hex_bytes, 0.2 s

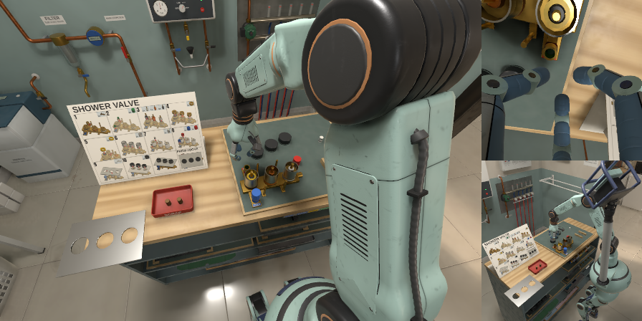R 5 524 449, -1 100 -1, -100 -1 7, 30, tips 0 -23 146, 20 11 146, -20 12 146. Base. Head -17 52. Camera 669, 0 78 62, 100 0 0

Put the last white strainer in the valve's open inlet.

67E5997FE8028108DEC95800800800800800800800800800800800800800800
